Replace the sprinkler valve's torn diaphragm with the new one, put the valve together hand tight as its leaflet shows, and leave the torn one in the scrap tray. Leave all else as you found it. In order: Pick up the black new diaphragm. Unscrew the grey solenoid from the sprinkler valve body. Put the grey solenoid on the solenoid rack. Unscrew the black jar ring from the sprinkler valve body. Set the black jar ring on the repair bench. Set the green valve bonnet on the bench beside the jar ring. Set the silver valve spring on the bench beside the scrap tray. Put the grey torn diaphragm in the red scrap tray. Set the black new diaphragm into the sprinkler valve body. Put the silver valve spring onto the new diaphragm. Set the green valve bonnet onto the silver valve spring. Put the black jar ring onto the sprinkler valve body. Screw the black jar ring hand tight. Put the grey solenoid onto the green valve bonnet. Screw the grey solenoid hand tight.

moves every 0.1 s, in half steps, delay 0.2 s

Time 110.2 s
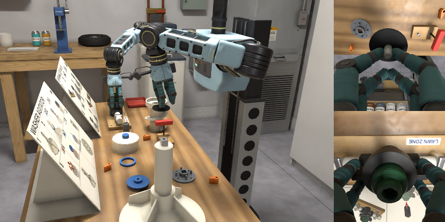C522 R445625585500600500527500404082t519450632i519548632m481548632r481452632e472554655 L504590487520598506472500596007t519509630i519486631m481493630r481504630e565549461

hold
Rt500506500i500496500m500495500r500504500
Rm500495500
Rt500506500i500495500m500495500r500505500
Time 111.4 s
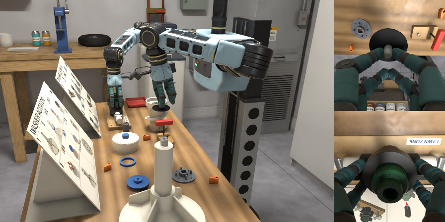C522 R445625585500600500527500404068t519459631i519543631m481542631r481458631e472554655 L504590487520598506472500596007t519509630i519486631m481493630r481504630e565549461

Rt500507500i500490500m500490500r500509500
Rt500521497i500470496m500470495r500529495
Rt500532492i500453486m500453485r500546485
Rt500534490i500450482m500450481r500549480
hold
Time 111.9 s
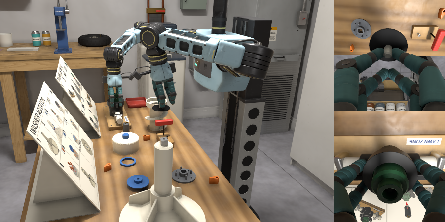C522 R445625585500600500527500404063t519461631i519541631m481540631r481462631e472554655 L504590487520598506472500596007t519509630i519486631m481493630r481504630e565549461

Ri500450482r500548481
Rt499532491
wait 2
R503498501500494500500
R503500501500490500500
R503500501500486500500
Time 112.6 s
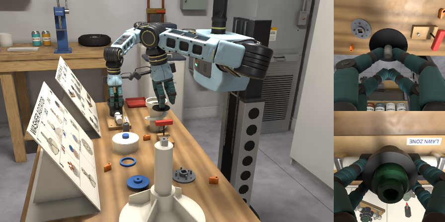C522 R445625585500600500527500404063t519462631i519541631m481540631r481463631e472554655 L504590487520598506472500596007t519509630i519486631m481493630r481504630e565549461

R503500501503484501500
R503500501503484501500
R503500501500484500500
hold
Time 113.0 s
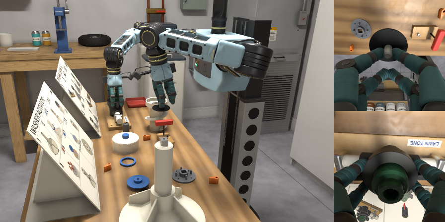C522 R445625585500600500535500406063t520462631i519541631m481540631r481462631e472554655 L504590487520598506472500596007t519509630i519486631m481493630r481504630e565549461

R504500502500494500500
hold
hold
hold
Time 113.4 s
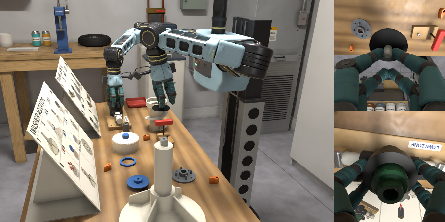C522 R445625585500600499540500408063t519462631i519541631m481540631r481462631e472554655 L504590487520598506472500596007t519509630i519486631m481493630r481504630e565549461

R503500501502484499500
R503500501502466499500
R503498501500442500500
R503498501500424500500
R504498502501412502500
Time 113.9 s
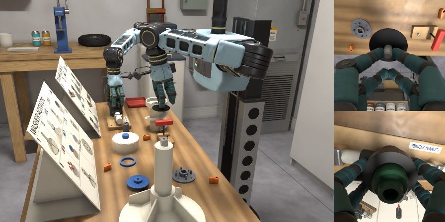C522 R445625585500600500550500413063t519462631i519541631m481540631r481462631e472555655 L504590487520598506472500596007t519509630i519486631m481493630r481504630e565549461

R504498502501408502500
R504498502500408500500e498500494
R502498503500408500500
R502498503500406500500
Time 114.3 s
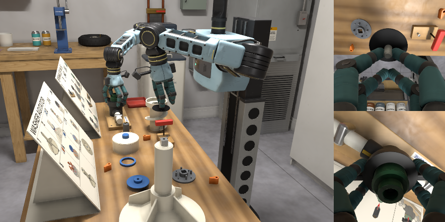C522 R445625585500600500585500448063t519462631i519541631m481540631r481462631e472556655 L504590487520598506472500596007t519509630i519486631m481493630r481504630e565549461

R503498505501406502500
R503498505501406502500
R503498505501408502500
R503498505500408500500
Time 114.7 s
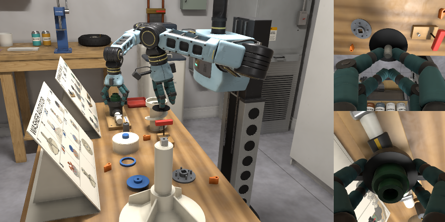C522 R445625585500600500600500500063t519462631i519541631m481540631r481462631e472556655 L504590487520598506472500596007t519509630i519486631m481493630r481504630e565549461

R501498504500408500500
R501498504500406500500
R501498504501406502500
R501498504500408500500e500498500
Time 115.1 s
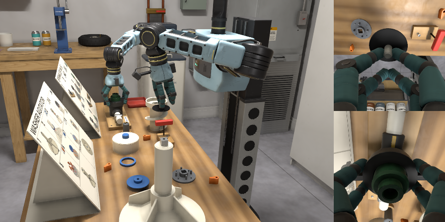C522 R445625585501600500586499551063t519462631i519541631m481540631r481462631e472557655 L504590487520598506472500596007t519509630i519486631m481493630r481504630e565549461

R499498506500408500500
R499498506500408500500
R499498506498406501500
R499498506498406501500
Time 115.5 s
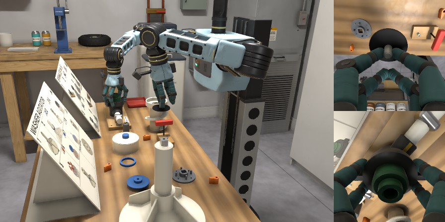C522 R445625585501600500546499589063t519462631i519541631m481540631r481462631e472557655 L504590487520598506472500596007t519509630i519486631m481493630r481504630e565548461

R499498506500408500500t499532492i501450482m501450481r501548481
R498498504500408500500i501450482m501450481r501548481
R498498504500408500500i501450482m501450481r501548481
R498498504498408501500i501450482m501450481r501548481
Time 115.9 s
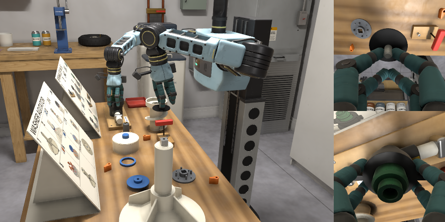C522 R445625585501600500500500600063t519462631i519541631m481540631r481462631e472558655 L504590487520598506472500596007t519509630i519486631m481493630r481504630e565548461

R498498504498408501500i501450482m501450481r501548481
R498498504498408501500i501450482m501450481r501548481
R498498504500406500500i501450482m501450481r501548481
R497498502500406500500i501450482m501450481r501548481e501496497
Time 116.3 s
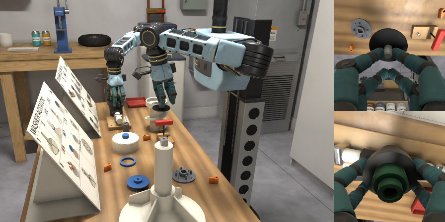C522 R445625585500600501443500582063t519462631i519541631m481540631r481462631e472559656 L504590487520598506472500596007t519509630i519486631m481493630r481504630e565548461

R497498502500406500500i501450482m501450481r501548481
R497498502499408498500i501450482m501450481r501548481
R498498501499408498500i501450482m501450481r501548481
R498498501499408498500i501450482m501450481r501548481
